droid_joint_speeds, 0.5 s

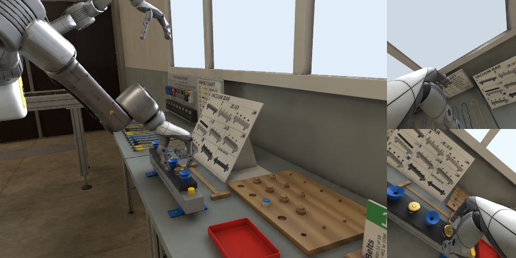R joints 8 105 -51 125 20 -31 92, 474 -524 104, 0 0 -100, 98 -20 0, 31, tips 13 18 134, 16 83 135, 6 47 80, -11 44 71. L joints 111 36 -67 69 -102 90 -124, 674 -30 506, 0 0 -100, -100 0 0, 104, tips 9 10 133, 25 -112 135, 6 -113 135, -11 -113 131. Torso joints 755. Camera 85 -1242 415, 51 82 -24, 84 -54 -5

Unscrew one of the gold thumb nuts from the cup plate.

[0.02, -0.05, -0.04, -0.03, -0.04, -0.01, 0.00, 0.70, 0.000, 0.000, 0.000, 0.000, 0.000, 0.000, 0.000, 0.000, 0.000, 0.000, 0.000, 0.000, 0.00, 0.00, 0.00, 0.00, 0.00, 0.00, 0.00, 0.00, 0.000, 0.000, 0.000, 0.000, 0.000, 0.000, 0.000, 0.000, 0.000, 0.000, 0.000, 0.000, -0.001]
